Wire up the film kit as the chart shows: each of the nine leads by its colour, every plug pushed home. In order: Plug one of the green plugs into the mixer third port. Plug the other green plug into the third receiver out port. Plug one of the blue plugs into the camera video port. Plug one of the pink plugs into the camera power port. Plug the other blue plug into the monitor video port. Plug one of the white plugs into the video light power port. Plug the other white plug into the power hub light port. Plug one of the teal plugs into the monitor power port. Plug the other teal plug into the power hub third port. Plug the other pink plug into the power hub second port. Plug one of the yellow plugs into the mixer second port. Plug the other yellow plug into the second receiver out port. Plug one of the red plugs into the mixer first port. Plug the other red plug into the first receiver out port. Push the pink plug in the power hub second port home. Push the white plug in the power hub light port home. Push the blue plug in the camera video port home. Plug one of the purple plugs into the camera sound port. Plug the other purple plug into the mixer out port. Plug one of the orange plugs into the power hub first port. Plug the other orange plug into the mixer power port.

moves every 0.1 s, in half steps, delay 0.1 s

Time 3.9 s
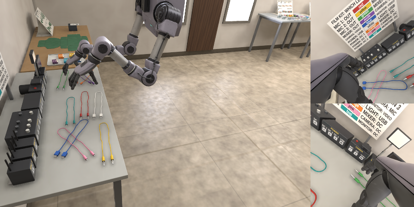C535 R358693615500600500405500468096t515488623i526605624m505606625r484606622l460602603e459649639 L415644493500600500595500532096t515512623i526395624m505394625r484394622l460398603e495647525

hold
Rm500498500
Rm500481499r501490501l500498501
Rm500456485r504458494l505476507
Rm500445462r505437467l511447495
Ri500499500m500459456r503449447l512440467
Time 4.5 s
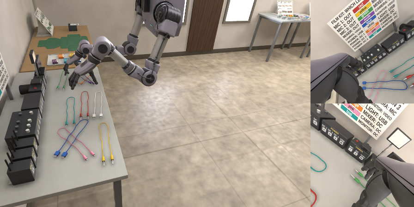C535 R358693615500600500405500468080t515488623i526605624m505561609r488562614l466575610e459649639 L415644493500600500595500532096t515512623i526395624m505394625r484394622l460398603e495647525

Rm500482469r501478457l507462454
Rr500496479l501490466
Ri500501500m500499494r500499493l499501485
Rm500500495r500500495l500501494
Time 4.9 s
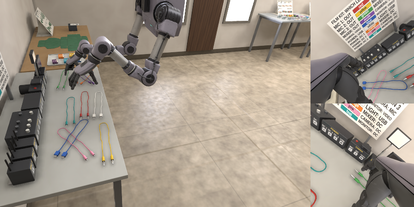C535 R358693615500600500405500468071t515488623i526605624m505543578r489539570l473538563e459649639 L415644493500600500595500532096t515512623i526395624m505394625r484394622l460398603e495647525

R499500503l500500496
R502500508 B501501502
R504500514500502500500 B502503503
R504500519 B503504505
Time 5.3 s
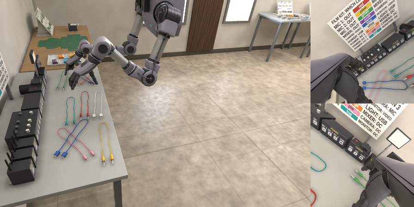C535 R358693615500600500405500468071t515488623i526605625m505543574r489540566l473538560e459649639 L416644492500600500595500532096t515512623i526395624m505394625r484394622l460398603e496647524

R505500525500502500500 B504505506
R505500532500504500500 B504506508
R506502538500504500500 B505507510
R508502542500504500500 B506508511
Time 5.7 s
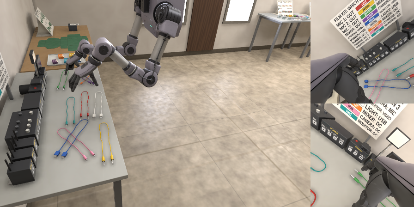C535 R358693615500600500405500468071t515488623i526605625m505543574r489540566l473538560e459651639 L418644486500600500594500534096t515512623i526395624m505394625r484394622l460398603e497647521

R508500549500506500500 B507509512
R509498551500506500500 B507509513
R511500558500506500500 B508510514
R512500560500506500500 B508511515
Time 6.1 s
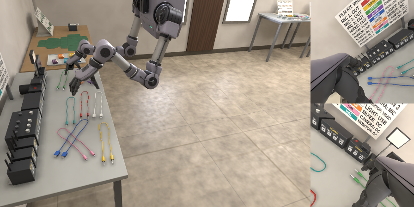C535 R358693615500600500405500469071t515488623i526605625m505543574r489540566l473538560e459653642 L421644478500600500593500538096t515512623i526395624m505394625r484394622l460398603e499647515

R512500565500506500500 B509512516
R512502565499506498500 B509513517
R513500569500506500500 B510513517
R512500567500508500500 B510513517
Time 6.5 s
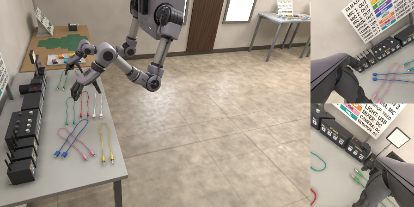C535 R358693615500600500405500468071t515488623i526605625m505543574r489540566l473538560e458654646 L426644467500600500590500543096t515512623i526395624m505394625r484394622l460398603e501647508

R513500569500508500500 B510513518
R514500571500508500500 B510513518
R514502571500508500500 B510513518
R514500571502506499500 B509514518
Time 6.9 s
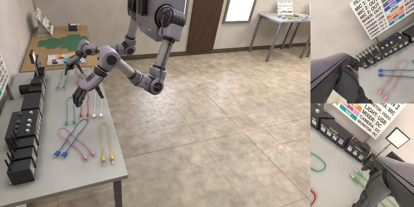C535 R358693616500600500405500469071t515488623i526605625m505543574r489540566l473538560e457652653 L431644455500600500588500547096t515512623i526395624m505394625r484394622l460398603e505647501

R513500569500506500500 B509513518
R513502566499506498500 B509512517
R512500567500506500500 B509512517
R510498561500508500500 B509512516
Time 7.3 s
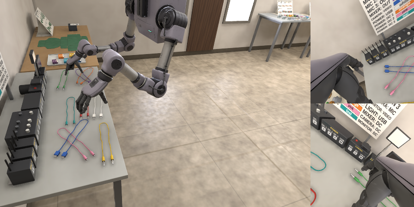C535 R358693616500600500405500468071t515488623i526605625m505543574r489540566l473538560e454646661 L437644445500600500585500552096t515512623i526395624m505394625r484394622l460398603e509647494

R512500556 B508511514
R509500555500506500500 B508510513
R509500551500506500500 B507509513
R509500543500504500500 B506509512
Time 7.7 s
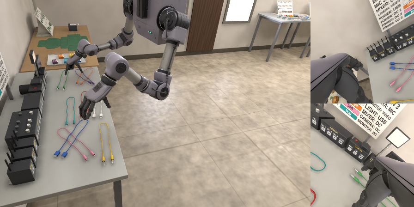C535 R358693616500600500405500469071t515488623i526605625m505543574r489540566l473538560e450638667 L443644436500600500583500556096t515512623i526395624m505394625r484394622l460398603e512647488

R507500540500504500500 B506508510
R506500534 B505506508
R505500527500502500500 B504505507
R504500523500502500500 B503504506
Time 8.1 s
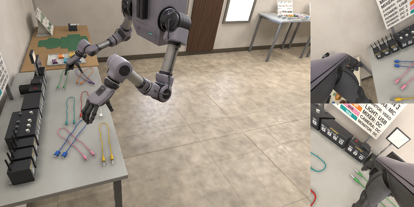C535 R358693615500600500405500468071t515488623i526605625m505543574r489540566l473538560e447631670 L446644431500600500582500558096t515512623i526395624m505394625r484394622l460398603e514646485

R505502516500502500500 B502503504
R501500509 B501502502
R500500504
hold
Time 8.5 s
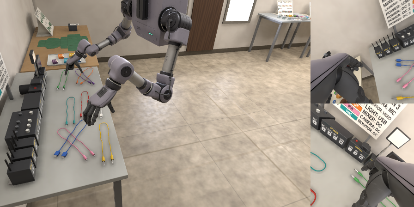C535 R358693615500600500405500469071t515488623i526605625m505543574r489540566l473538560e446629670 L448644430500600500581500558096t515512623i526395624m505394625r484394622l460398603e515647484

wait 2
R500498500 L500506500
Re493498511 L500514500e500514500
Re486500520 L500522500e499524498
Re482498525 L500528500e499530498
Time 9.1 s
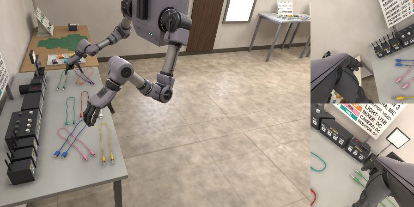C535 R358693615500600500405500468071t515488623i526605625m505543574r489540566l473538560e446628671 L447645429500600500581500558096t515512623i526395624m505394625r484394622l460398603e515648484

Re477492528 L500530500e499534498
Re472486531 L500536500e500538500
Re467478531 L500538500e500538500
Re465472527 L500534500e500536500
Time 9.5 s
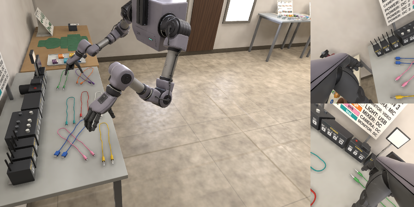C535 R358693615500600500405500469071t515488623i526605625m505543574r489540566l473538560e439626679 L448654430500600500581500558096t515512623i526395624m505394625r484394622l460398603e515657484

Re461464525 L500532500e500532500
Re461460521 L500528500e500528500
R500502500e466462513 L500520500e500520500
Re478474506 L500510500
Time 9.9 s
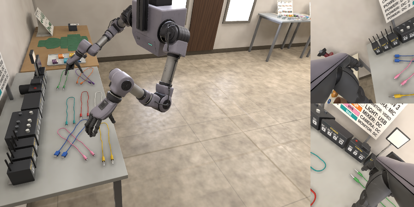C535 R358693615500600500405500469071t515488623i526605625m505543574r489540566l473538560e432618683 L448660430500600500581500558096t515512623i526395624m505394625r484394622l460398603e515663484

hold
hold
R500500500
hold
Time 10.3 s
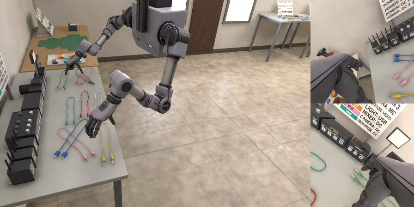C535 R358693615500600500405500469071t515488623i526605625m505543574r489540566l473538560e431616683 L448661430500600500581500558096t515512623i526395624m505394625r484394622l460398603e514663484

hold
R491504501497502499500t500503501i500497501
R481510499494502497500t500506501i499494501
R471518498489502497500t500509501i499491501
R459524497485504497500t500510500i499490500
